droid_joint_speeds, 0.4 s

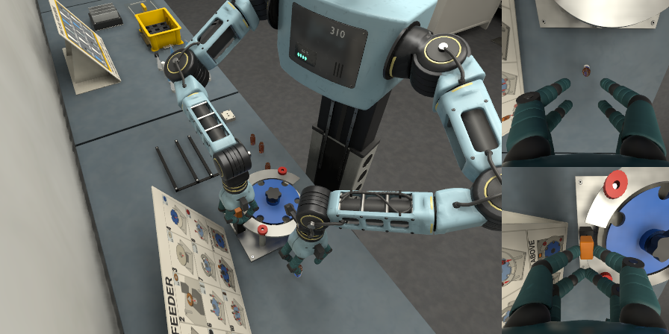R joints 60 15 -87 88 -117 84 92, 409 4 963, -4 1 -100, -95 32 4, 12, tips 19 -12 130, 19 16 131, -19 5 128, -19 -6 128. L joints 64 56 -93 114 66 -73 43, 390 209 964, 0 0 -100, -95 31 0, 40, tips 19 28 131, 19 -29 131, -19 -28 131, -19 28 131. Torso joints 876. Base. Camera 742 396 1753, -46 -47 -76, -70 71 -2

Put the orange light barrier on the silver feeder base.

[-0.01, 0.00, -0.01, 0.00, -0.01, -0.01, 0.00, 1.00, 0.000, 0.000, 0.000, 0.000, 0.000, 0.000, 0.000, 0.000, 0.000, 0.000, 0.000, 0.000, 0.00, 0.00, 0.00, 0.00, 0.00, 0.00, 0.00, 0.64, 0.000, 0.000, 0.000, 0.000, 0.000, 0.000, 0.000, 0.000, 0.000, 0.000, 0.000, 0.000, 0.000, 0.000, 0.000, 0.000]
